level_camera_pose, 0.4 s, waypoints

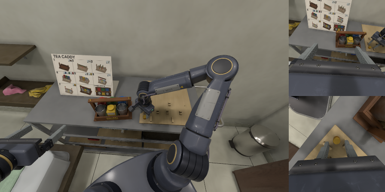R 1 632 372, 0 100 0, -71 0 71, 45. L -333 369 159, 0 53 85, 100 0 0, 110. Base. Camera 691, 0 77 63, 100 0 0
R500658343500600500429500571045 L417592290500553585600500500110 B500500500

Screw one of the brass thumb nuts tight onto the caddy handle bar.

R500666343
